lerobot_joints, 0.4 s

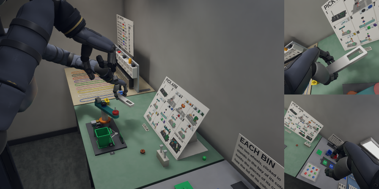R joints 94 69 -44 119 92 -103 37, 420 -300 557, 0 0 -100, 98 19 0, 23, tips 14 21 124, 15 74 125, 6 43 74, -10 40 66, -21 39 59. L joints 42 48 -58 116 23 -94 84, 514 252 182, 0 0 -100, -86 -51 0, 26, tips 15 -25 124, 23 -66 126, 6 -66 125, -10 -43 56, -22 -42 51. Torso joints 818. Base. Camera 426 -872 788, 17 87 -47, 98 -18 1
{"right_j1.pos": 93.7, "right_j2.pos": 69.3, "right_j3.pos": -43.9, "right_j4.pos": 119.0, "right_j5.pos": 92.2, "right_j6.pos": -103.5, "right_j7.pos": 37.2, "right_grip.pos": 24, "right_thumb_x.pos": 14.5, "right_thumb_y.pos": 20.7, "right_thumb_z.pos": 124.1, "right_index_x.pos": 14.8, "right_index_y.pos": 73.6, "right_index_z.pos": 125.1, "right_middle_x.pos": 6.4, "right_middle_y.pos": 43.3, "right_middle_z.pos": 74.0, "right_ring_x.pos": -9.8, "right_ring_y.pos": 39.9, "right_ring_z.pos": 65.7, "right_little_x.pos": -21.1, "right_little_y.pos": 38.7, "right_little_z.pos": 59.3, "left_j1.pos": 41.9, "left_j2.pos": 48.4, "left_j3.pos": -58.0, "left_j4.pos": 115.8, "left_j5.pos": 22.8, "left_j6.pos": -93.6, "left_j7.pos": 84.1, "left_grip.pos": 27, "left_thumb_x.pos": 14.9, "left_thumb_y.pos": -25.0, "left_thumb_z.pos": 124.2, "left_index_x.pos": 23.4, "left_index_y.pos": -66.0, "left_index_z.pos": 125.5, "left_middle_x.pos": 6.0, "left_middle_y.pos": -65.9, "left_middle_z.pos": 124.9, "left_ring_x.pos": -10.4, "left_ring_y.pos": -42.6, "left_ring_z.pos": 55.9, "left_little_x.pos": -21.9, "left_little_y.pos": -41.7, "left_little_z.pos": 51.0, "t1.pos": 818.3, "forward.pos": 0.0, "left.pos": 0.0, "turn_left.pos": 0.0}

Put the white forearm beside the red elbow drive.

{"right_j1.pos": 93.6, "right_j2.pos": 69.3, "right_j3.pos": -43.9, "right_j4.pos": 119.0, "right_j5.pos": 92.2, "right_j6.pos": -103.5, "right_j7.pos": 37.2, "right_grip.pos": 24, "right_thumb_x.pos": 14.6, "right_thumb_y.pos": 20.6, "right_thumb_z.pos": 124.2, "right_index_x.pos": 14.8, "right_index_y.pos": 73.3, "right_index_z.pos": 125.1, "right_middle_x.pos": 6.3, "right_middle_y.pos": 43.7, "right_middle_z.pos": 73.4, "right_ring_x.pos": -9.9, "right_ring_y.pos": 40.0, "right_ring_z.pos": 65.7, "right_little_x.pos": -20.8, "right_little_y.pos": 38.6, "right_little_z.pos": 59.2, "left_j1.pos": 44.0, "left_j2.pos": 50.3, "left_j3.pos": -59.0, "left_j4.pos": 121.7, "left_j5.pos": 26.9, "left_j6.pos": -87.7, "left_j7.pos": 72.6, "left_grip.pos": 12, "left_thumb_x.pos": 17.9, "left_thumb_y.pos": -53.5, "left_thumb_z.pos": 114.7, "left_index_x.pos": 21.5, "left_index_y.pos": -50.2, "left_index_z.pos": 120.5, "left_middle_x.pos": 5.4, "left_middle_y.pos": -52.2, "left_middle_z.pos": 119.1, "left_ring_x.pos": -10.2, "left_ring_y.pos": -42.3, "left_ring_z.pos": 56.0, "left_little_x.pos": -21.3, "left_little_y.pos": -41.0, "left_little_z.pos": 51.3, "t1.pos": 818.4, "forward.pos": 0.2, "left.pos": 0.0, "turn_left.pos": 0.0}
